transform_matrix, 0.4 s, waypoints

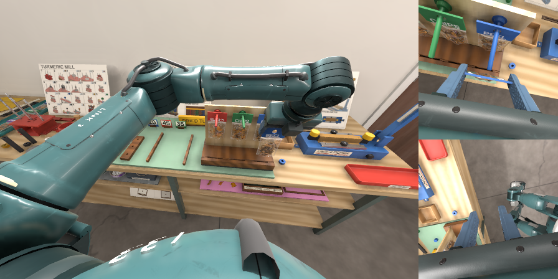R 366 -342 333, -1 0 -100, -99 -14 1, 35. L 482 -93 223, 50 7 -87, 14 -99 0, 69. Base. Head 14 42. Camera 111 20 487, 72 18 -67, 24 -97 0
right matrix: 0.142 -0.990 -0.008 0.366 -0.990 -0.142 0.001 -0.342 -0.002 0.008 -1.000 0.333; gripper: 0.035
left matrix: 0.856 0.144 0.496 0.482 0.125 -0.990 0.071 -0.093 0.502 0.001 -0.865 0.223; gripper: 0.069
base: 0.000 0.000 0.000
head: 0.245 0.731

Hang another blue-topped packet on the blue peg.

right matrix: 0.141 -0.990 -0.002 0.367 -0.990 -0.141 0.001 -0.341 -0.001 0.001 -1.000 0.332
left matrix: 0.857 0.139 0.497 0.517 0.120 -0.990 0.070 -0.087 0.502 0.000 -0.865 0.220; gripper: 0.062
head: 0.247 0.732
